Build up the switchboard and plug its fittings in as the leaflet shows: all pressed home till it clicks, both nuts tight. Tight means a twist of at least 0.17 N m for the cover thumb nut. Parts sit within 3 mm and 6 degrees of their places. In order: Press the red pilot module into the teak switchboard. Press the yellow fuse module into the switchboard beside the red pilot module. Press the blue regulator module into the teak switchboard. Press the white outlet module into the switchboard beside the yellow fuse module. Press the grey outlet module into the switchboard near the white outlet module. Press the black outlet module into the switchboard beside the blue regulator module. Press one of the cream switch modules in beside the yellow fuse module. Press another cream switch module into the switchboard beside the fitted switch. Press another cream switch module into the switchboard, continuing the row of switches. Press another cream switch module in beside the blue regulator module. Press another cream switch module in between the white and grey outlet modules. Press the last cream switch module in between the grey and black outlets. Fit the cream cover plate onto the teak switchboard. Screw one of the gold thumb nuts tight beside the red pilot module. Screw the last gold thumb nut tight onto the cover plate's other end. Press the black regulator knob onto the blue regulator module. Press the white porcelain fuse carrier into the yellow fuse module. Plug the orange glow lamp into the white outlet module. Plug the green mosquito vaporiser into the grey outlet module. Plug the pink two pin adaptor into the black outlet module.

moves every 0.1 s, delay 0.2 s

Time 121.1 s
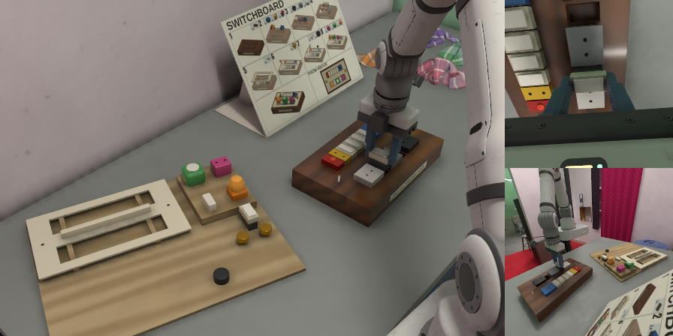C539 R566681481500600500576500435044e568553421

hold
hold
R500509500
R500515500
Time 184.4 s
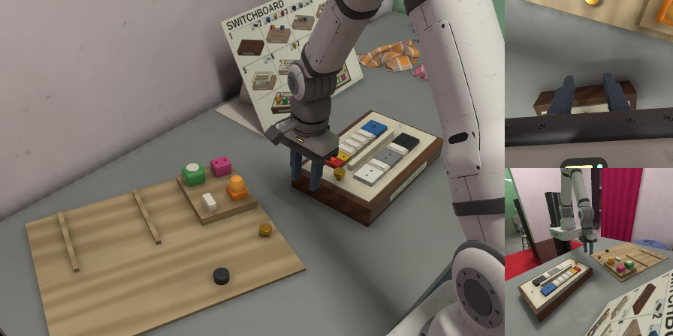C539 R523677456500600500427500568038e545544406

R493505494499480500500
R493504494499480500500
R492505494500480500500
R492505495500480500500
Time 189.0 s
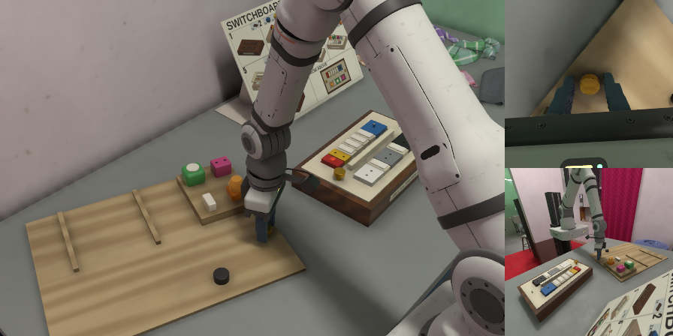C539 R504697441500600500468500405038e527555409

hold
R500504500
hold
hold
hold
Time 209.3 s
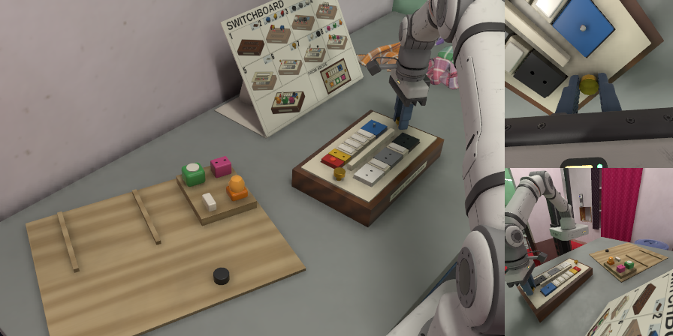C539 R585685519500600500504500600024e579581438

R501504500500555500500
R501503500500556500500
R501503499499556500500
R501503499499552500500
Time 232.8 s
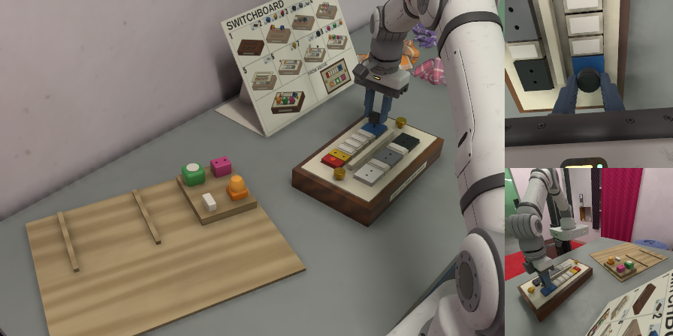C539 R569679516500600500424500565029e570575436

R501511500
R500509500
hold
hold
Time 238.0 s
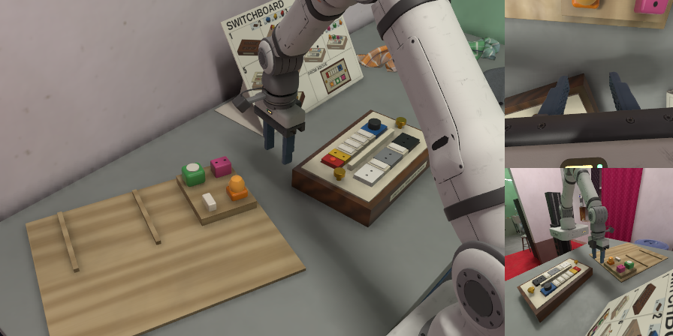C539 R506678476501600500445500583052e535557415

R453511471500505501500
R457513472500505500500
R464516476500505500500
R472518482500504500500
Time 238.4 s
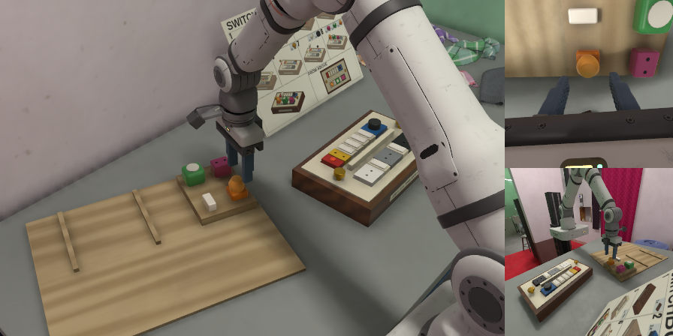C539 R489680466500600500451500587052e527558411

R482519489500502501500
R491517494
R497512497
hold
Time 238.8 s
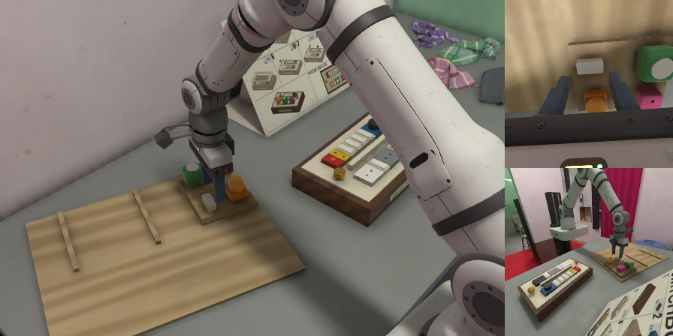C539 R476686458500600500456500590052e518562408

R500504500
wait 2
R499503501
R497504503500501500500
R497510503
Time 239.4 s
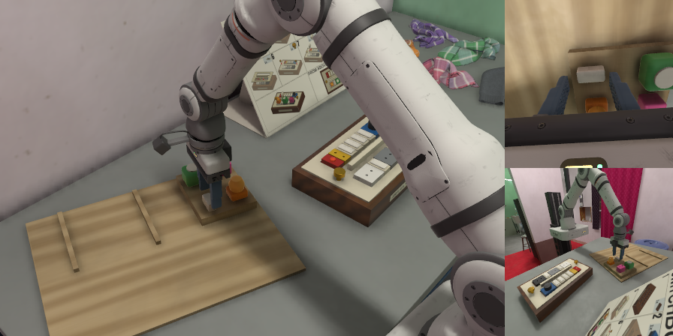C539 R476688457500600500455500590052e518562409

R498516501
R499517500
R500514500
R500510500
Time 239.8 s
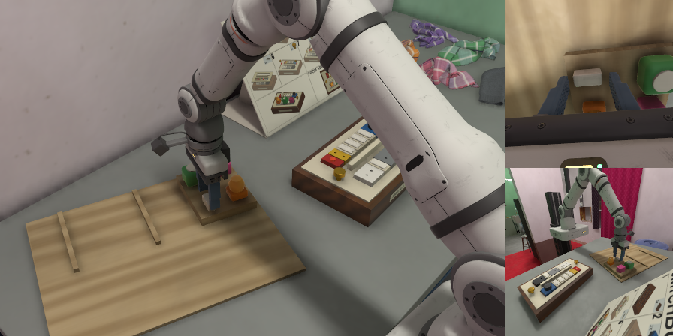C539 R475690458500600500456500590052e517565410

hold
hold
R501503500500500500473
hold
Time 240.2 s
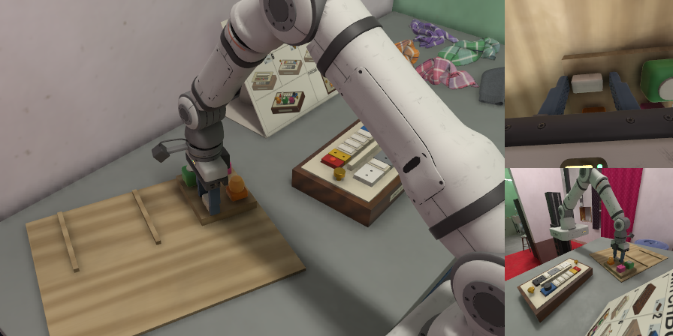C539 R475693458500600500456500590052e516567410

hold
hold
hold
hold
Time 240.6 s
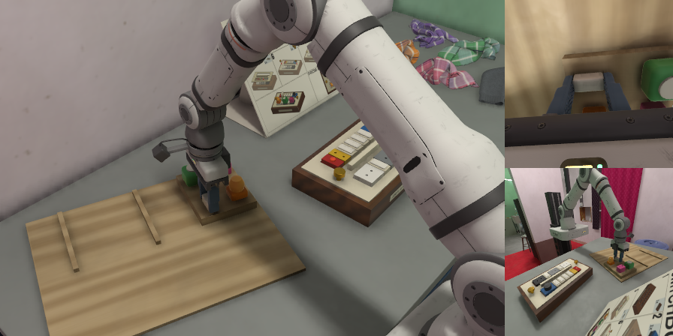C539 R475693458500600500456500590038e516566410

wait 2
R500493501
R501481502
R507467504500498500500
R515462505500495500500
R528467510500493500500
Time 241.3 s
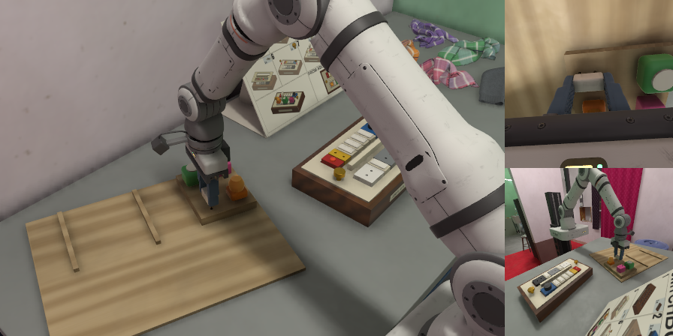C539 R475687459500600500456500590037e517564409

R540478516500492500500
R548489521500492500500
R550496523500492499500
R551502523500492499500
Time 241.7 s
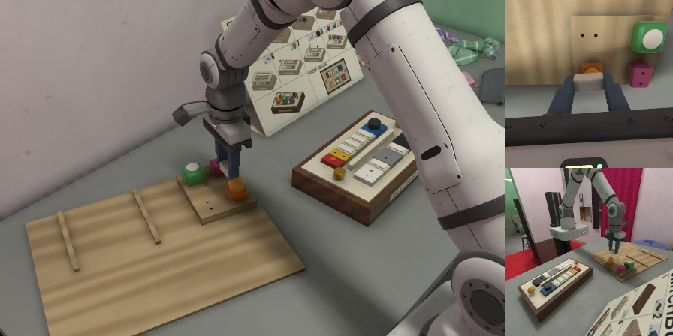C539 R487674464499600500447500585037e526554407

R552506524500492499500
R553507524500493500500
R552506523500493500500
R552506522500492500500
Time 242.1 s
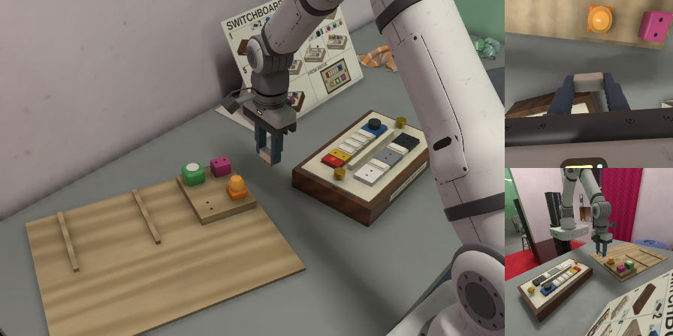C539 R508673473500600500438500579037e537552412

R551506523500492499500
R549507522500492499500
R545508520500493499500
R538510517500494500500
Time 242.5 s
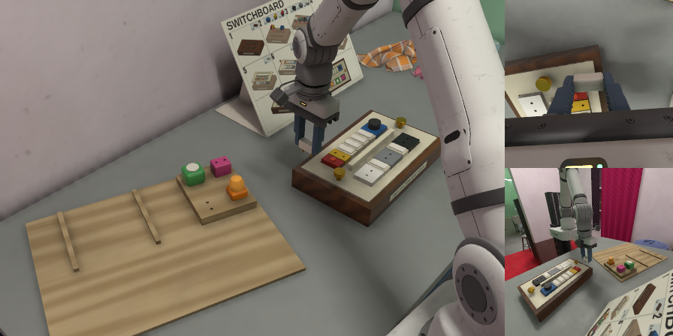C539 R531674484500600499429500571037e550554418

R530512514501496500500
R520514509
R511513505
R505510502
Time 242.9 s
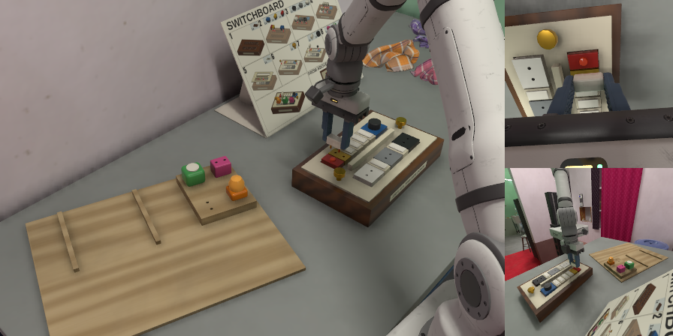C539 R543677489500600500425500566037e556556422

hold
hold
hold
R500506499
R501508499499500500500
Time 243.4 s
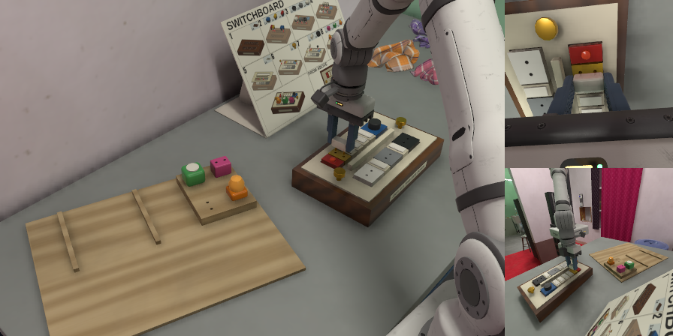C539 R545679490500600500425500566037e557558423

R501511498
R500512499
hold
hold
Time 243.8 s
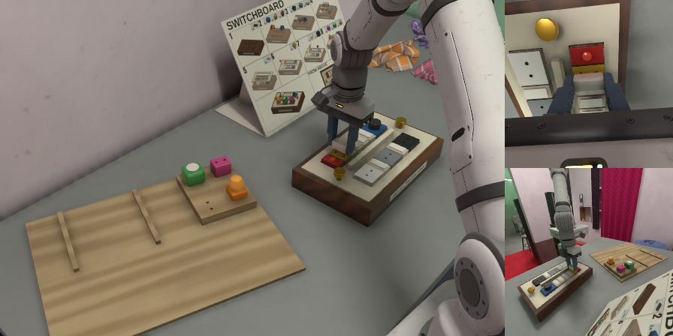C539 R546681490500600499425501566037e557559424

R500506500
hold
hold
R501513501
R501519501
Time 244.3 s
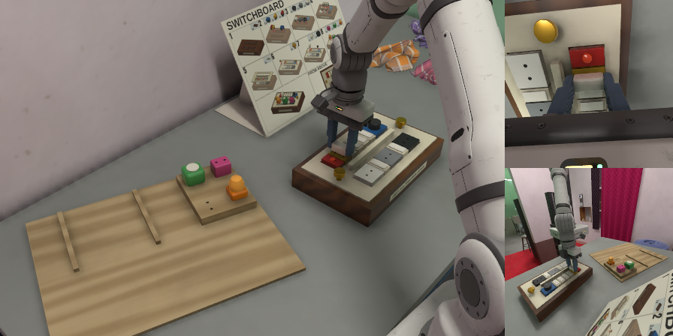C539 R546682489500600499425501566037e557559425

R501520501
R501517501
R501516501
hold
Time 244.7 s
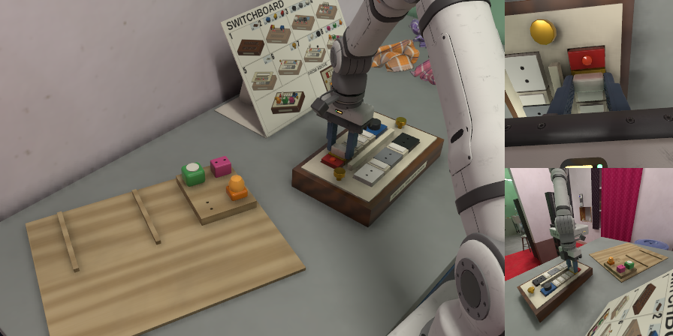C539 R545684490500600499425500566037e557561426

R501513501
R501510501
R501509501
hold
hold
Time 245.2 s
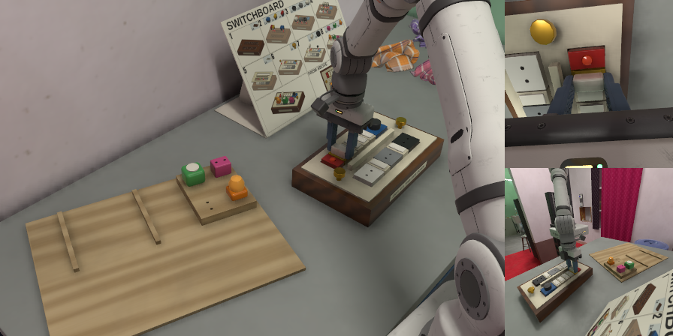C539 R545684490500600499425500566037e557561426

R501508501501500499514
R501507501501500499509
hold
R501507501500500500500
R500503501
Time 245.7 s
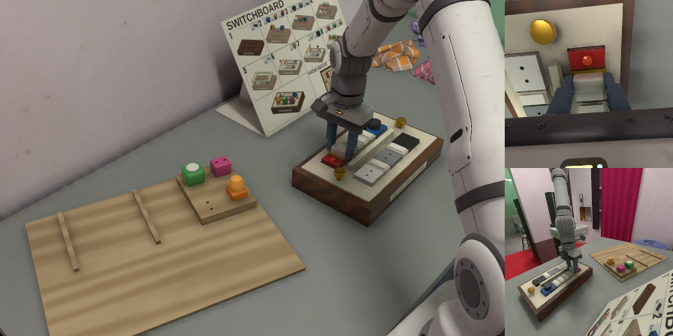C539 R546685490500600500425500566046e557561426

R500500500
R501494500
R498487498500500500504
R485481494500503500500
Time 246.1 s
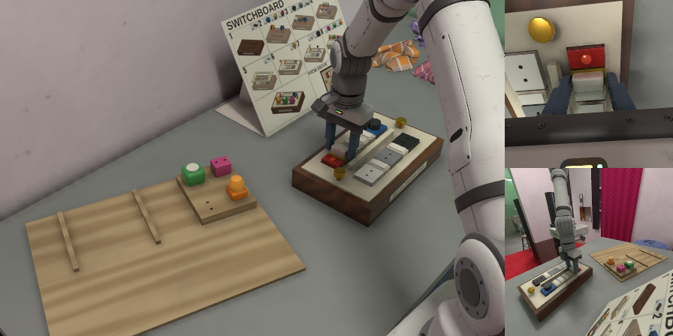C539 R546683490500600500425500566046e557560425

R470482488500507500500
R457489483500510500500
R451497480500510500500
R449502479499510500500
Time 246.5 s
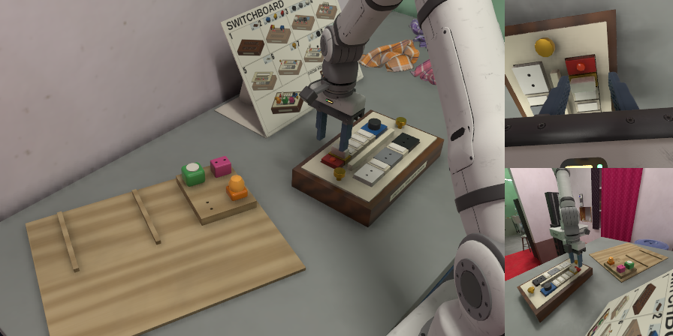C539 R536675486500600500430500572050e552554420

R449504479499511500500
R450505478500511500500
R450506478500510501500
R450506478500510501500
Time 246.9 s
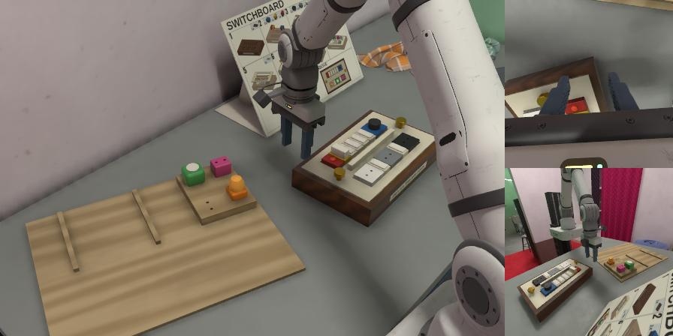C539 R515675477501600500442501581050e542554415

R452507479500510500500
R458509482500508500500
R466510485500506501500
R477512491500504501500
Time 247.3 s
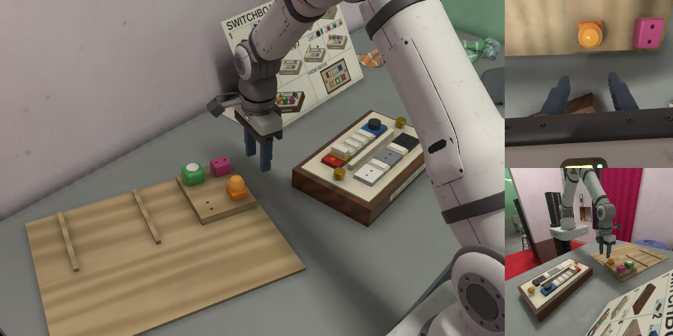C539 R496676469501600500453500588050e531555411

R486512495
R494510498
hold
hold
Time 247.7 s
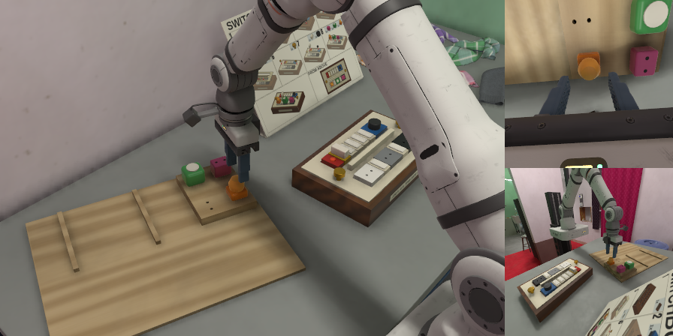C539 R489679466500600500456500590050e527557411

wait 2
R500513500
R499522500
R499529500
R499528501
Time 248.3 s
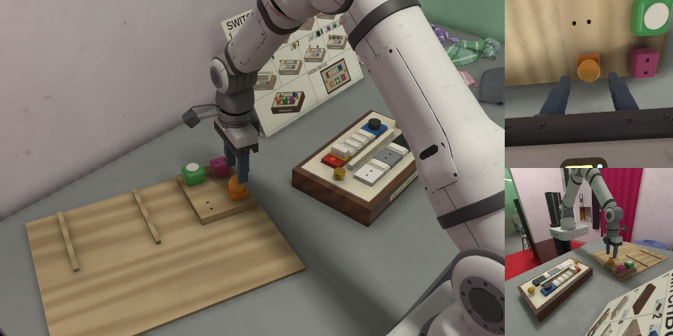C539 R489681466500600500456500590050e526559412

R500525500
R500520500
R499513500500499500500
hold
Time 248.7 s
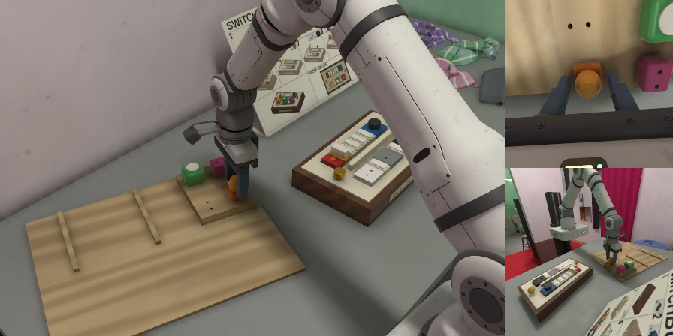C539 R489690466500600500456500590050e524563415

hold
R501503500500500500473
hold
hold
R500504499
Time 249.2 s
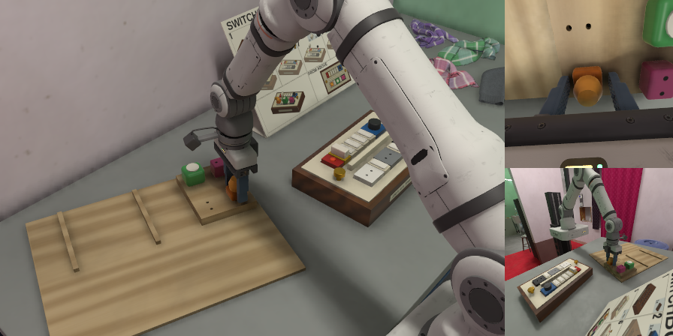C539 R489692466500600500456500590050e524565415

hold
hold
hold
hold
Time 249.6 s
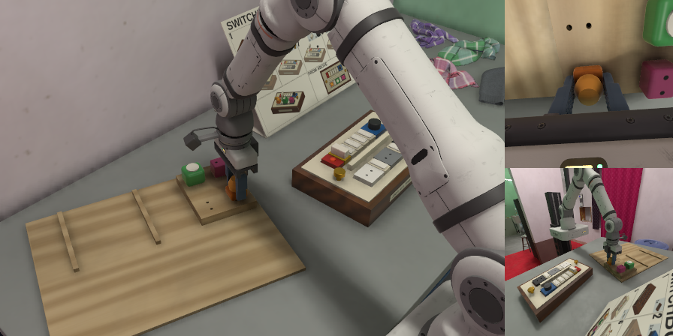C539 R489692466500600500456500590035e524565415

R500492500
R501480500
R510468501500497500500
R522466502500494500500
R538472504500492500500
R549483505500492500500
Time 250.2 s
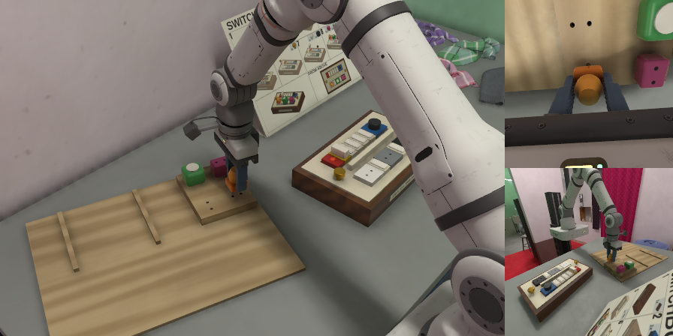C539 R491682466500600500453500588035e529557411

R556493506499492500500
R557499507499491499500
R558503507500491499500
R558505506500491499500
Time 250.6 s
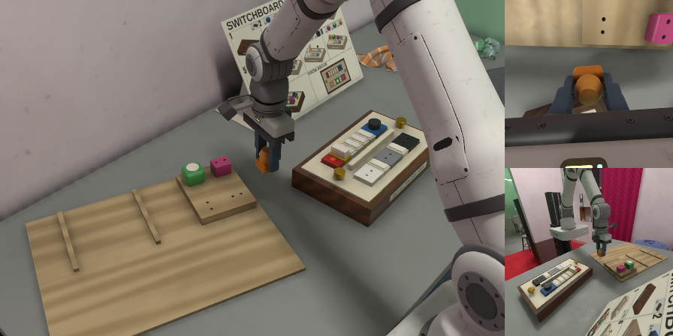C539 R511674469499600499443500582035e541550411

R559504505500491500500
R559503505500491500500
R557503505500492499500
R552504505500492499500
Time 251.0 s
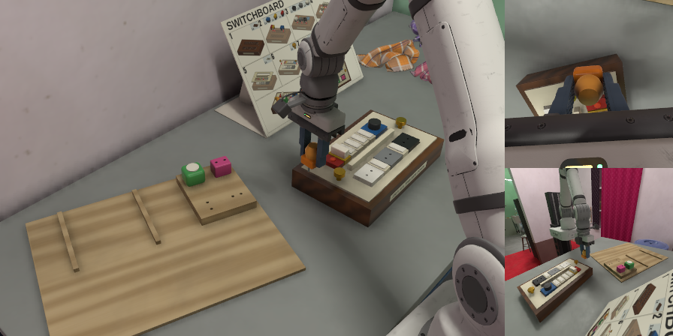C539 R534674471500600499433500574035e553547412

R543508504500493499500
R534511503500495500500
R523512502
R513511501
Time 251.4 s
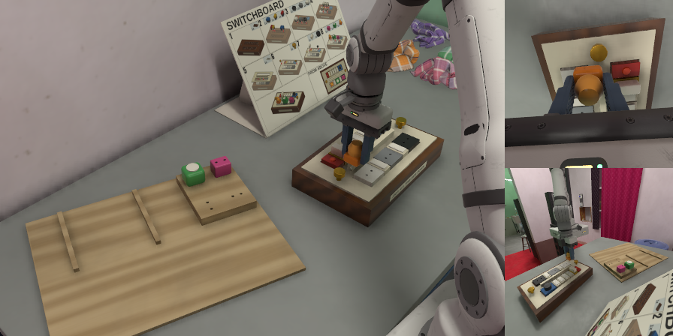C539 R554675473500600499426501567035e563547414

R505509500
hold
hold
hold
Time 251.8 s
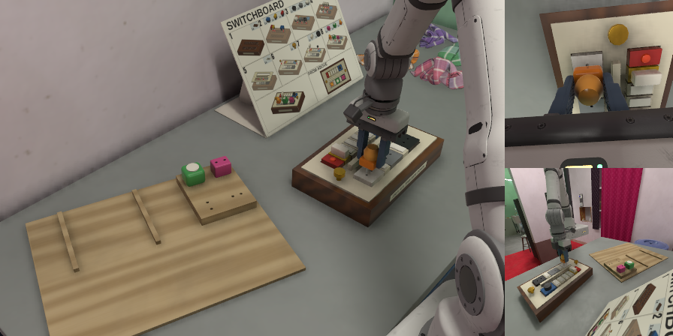C539 R559678473500600499425501566035e565548416

R500504499501499500500
R501506499
R501509499501500499500
R500511499
hold
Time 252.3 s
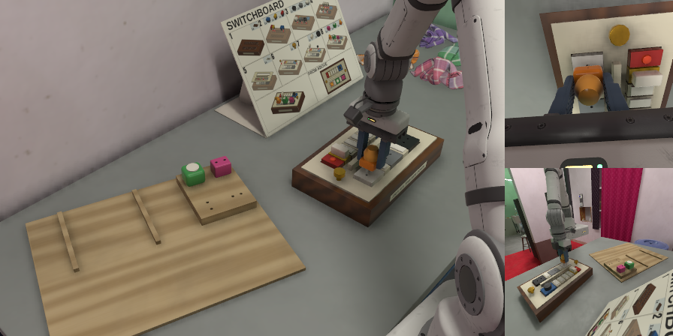C539 R559678473500600500424500565035e565548415

R500505500
hold
hold
hold
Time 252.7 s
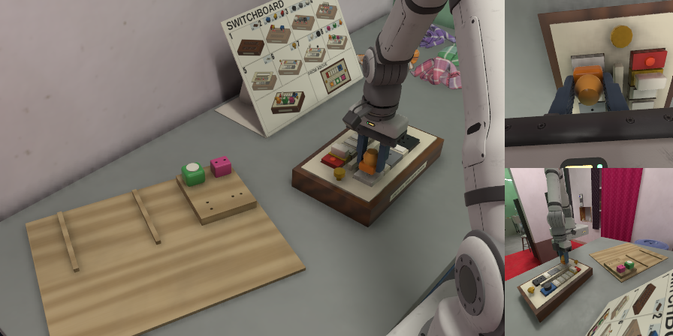C539 R559680473501600500425501566035e564549416

R500508499
R500511499
R500511499
R500508500
hold
